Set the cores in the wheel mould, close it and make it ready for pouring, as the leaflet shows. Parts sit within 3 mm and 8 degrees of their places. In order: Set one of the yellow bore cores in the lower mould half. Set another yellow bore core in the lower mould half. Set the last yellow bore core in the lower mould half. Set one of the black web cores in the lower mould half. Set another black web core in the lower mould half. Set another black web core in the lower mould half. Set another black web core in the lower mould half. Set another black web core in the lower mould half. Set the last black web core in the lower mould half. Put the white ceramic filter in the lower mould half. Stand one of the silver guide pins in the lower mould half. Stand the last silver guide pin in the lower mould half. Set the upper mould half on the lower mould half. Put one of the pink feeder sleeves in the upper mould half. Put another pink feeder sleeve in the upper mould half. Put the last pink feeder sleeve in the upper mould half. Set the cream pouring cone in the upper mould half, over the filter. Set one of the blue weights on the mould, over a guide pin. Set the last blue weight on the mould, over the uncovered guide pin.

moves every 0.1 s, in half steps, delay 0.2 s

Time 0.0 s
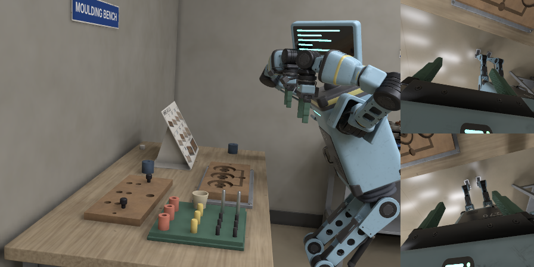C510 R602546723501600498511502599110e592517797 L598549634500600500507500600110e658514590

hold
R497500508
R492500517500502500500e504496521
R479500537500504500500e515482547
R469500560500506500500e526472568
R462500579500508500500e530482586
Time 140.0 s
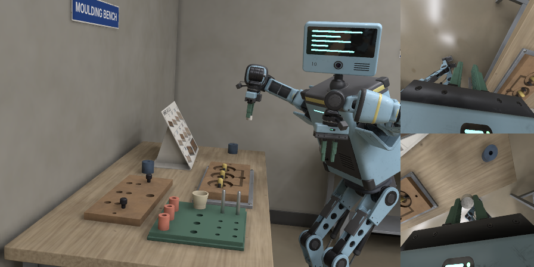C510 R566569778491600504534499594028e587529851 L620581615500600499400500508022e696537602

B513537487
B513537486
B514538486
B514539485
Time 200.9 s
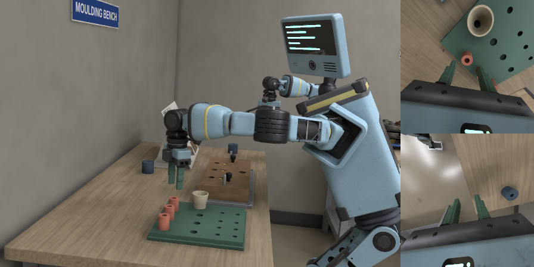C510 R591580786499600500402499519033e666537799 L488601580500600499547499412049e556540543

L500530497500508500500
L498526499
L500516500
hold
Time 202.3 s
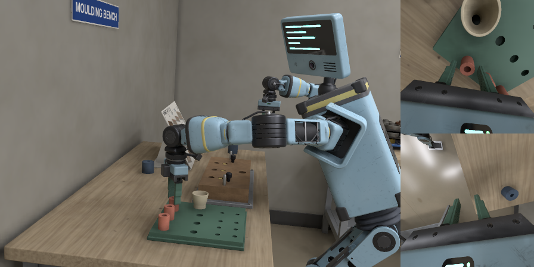C510 R591580786499600500402499519033e666537799 L488615580500600499540499408049e554544543

hold
hold
L500500500500500500460
L500500500500500500460
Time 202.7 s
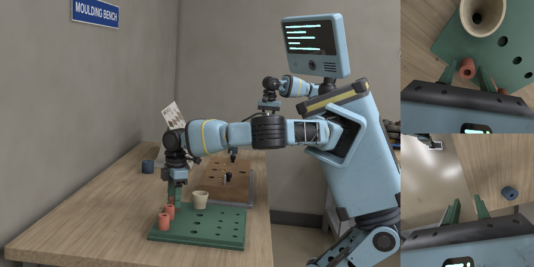C510 R591580786499600500402499519033e666537799 L488617580500600499539499408049e554545543

L500500500500500500460
hold
hold
hold
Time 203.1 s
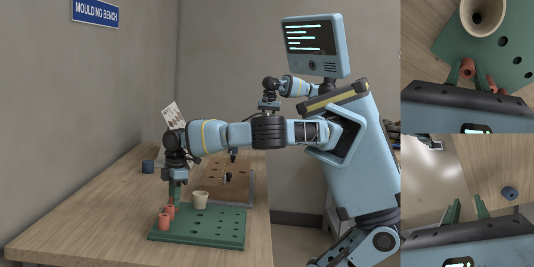C510 R591580786499600500402499519033e666537799 L488617580500600499539499408031e554545543

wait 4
L500490500
L500474500
L502452501
L504436508e506476499
L509420524
L514414544
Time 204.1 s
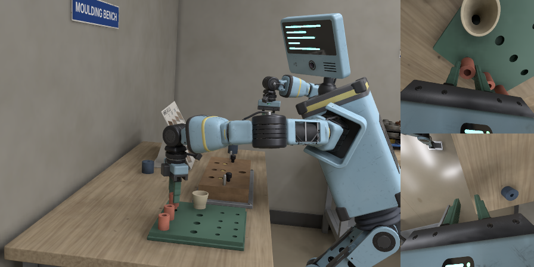C510 R591580786499600500402499519033e666537799 L488611580500600499540499408031e555544543

L520428566
L526450585
L530472596e480470533
L533488601
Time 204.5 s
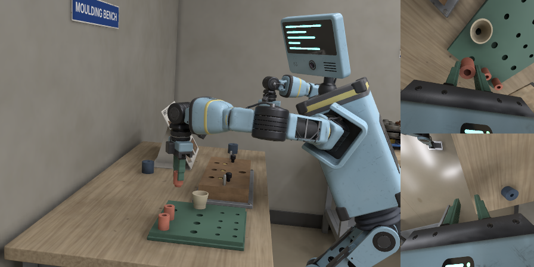C510 R591580786499600500402499519033e666537799 L491595589499600499540500408031e554538544

L532496603
L532500603
L532500603
L532500603
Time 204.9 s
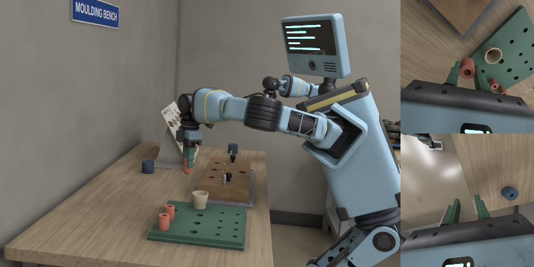C510 R591580786499600500402499519033e666537799 L497591610499600499540499408031e549532553

L532500603500500500500e472478567
L533500601e474474573
L532498603
L532498603
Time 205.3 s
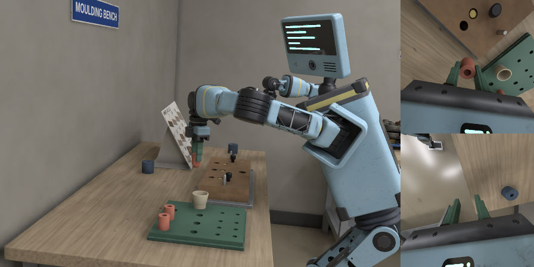C510 R591580786499600500402499519033e666537799 L505591632500600499540499408031e543529565

L532500603
L532500603
L532500603
L532500603
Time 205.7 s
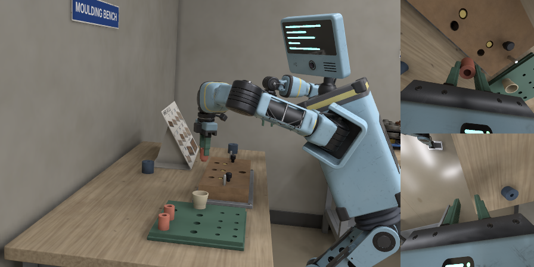C510 R591580786499600500402499519033e666537799 L512591655500600499540499408031e538525583

L533500601e500492596
L533500601
L532506600
L528514592500500500500
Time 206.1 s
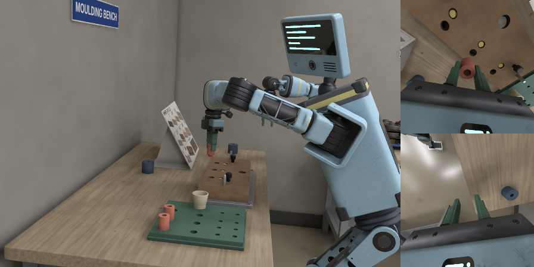C510 R591580786499600500402499519033e666537799 L519591677500600499540499408031e536524602

L519524567
L513530543
L505532516
L502526504
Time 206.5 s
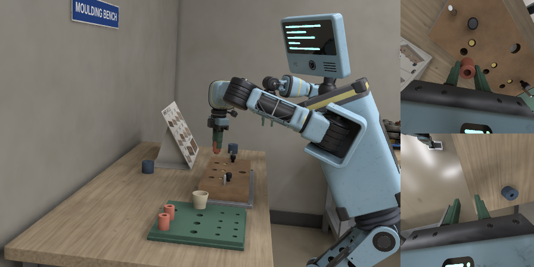C510 R591580786499600500402499519033e666537799 L525594696500600498540499408031e538527621

L500516500
hold
hold
hold
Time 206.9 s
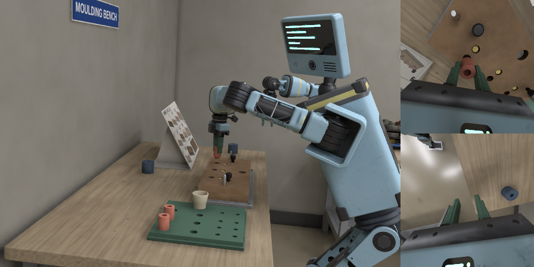C510 R591580786499600500402499519033e666537799 L526599698500600499540499408031e538529623

L498500499
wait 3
L500502500
L500506500
L500508500
L502510501
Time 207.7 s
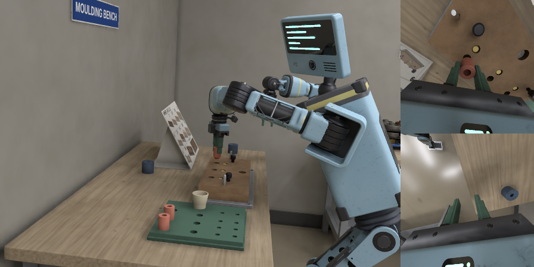C510 R591580786499600500402499519033e666537799 L526600698500600499540499408031e538530623

L502510501
L500510500
L500510500
L500512500
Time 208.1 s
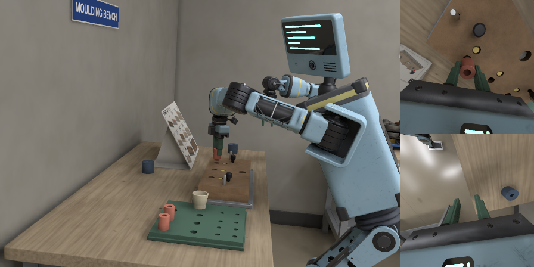C510 R591580786499600500402499519033e666537799 L526602698500600499540499408031e538531624

L500510500
L500510500
L500510500
L500510500
